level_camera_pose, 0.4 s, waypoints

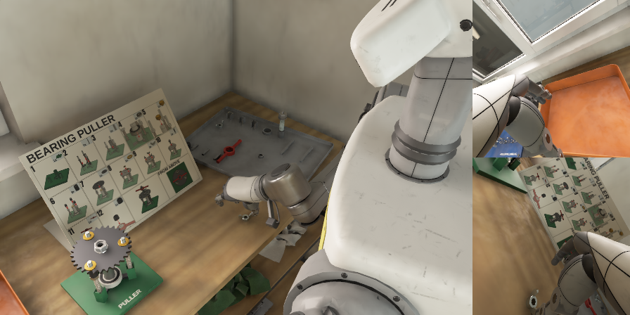R 3 801 770, -4 93 37, -94 -16 30, 52, tips 11 2 135, 16 95 135, 7 47 80, -11 43 72. L -446 513 245, 0 100 -1, 95 0 -32, 104, tips 9 10 133, 25 -112 135, 6 -113 135, -11 -113 131. Base. Camera 854, 0 63 78, 100 0 0
R501700442496593537406484530052t500500500i500500500m500500500r500500500 L388628311500600499595500468104t500500500i500500500m500500500r500500500 B500500500

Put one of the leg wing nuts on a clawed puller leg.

R503701443503597524415490552036t503510493i501484488 L388628311500600500594500467104 B500499500
